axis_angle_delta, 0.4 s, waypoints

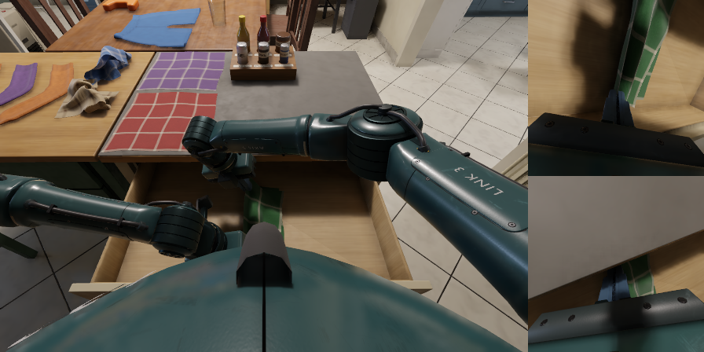R 465 45 673, 13 -33 -94, -8 -94 32, 2. L 276 46 661, 10 -37 -92, -4 -93 36, 2. Base. Head 0 52. Camera 102 -2 1177, 62 0 -79, 0 -100 0

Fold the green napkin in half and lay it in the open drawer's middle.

right position: -0.2 2.2 -1.9; rotation: -0.89 0.43 0.16 6.4; gripper: 0.3
left position: -0.1 2.1 -0.8; rotation: -0.99 0.09 -0.11 2.7; gripper: 0.3
base: 0.0 0.1 0.1
head: 0.1 0.0
